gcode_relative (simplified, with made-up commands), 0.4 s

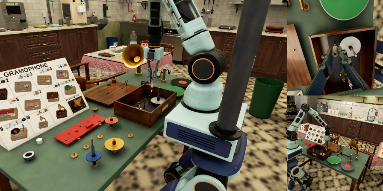R 382 -265 146, -1 0 -100, -99 -13 1, 14. Base. Camera -115 661 530, 46 -78 -42, -85 -52 3

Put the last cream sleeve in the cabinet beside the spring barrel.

G91 G1 X-0.5 Y-0.8 Z-8.2 A0.0 B0.0 C0.0 S0.0
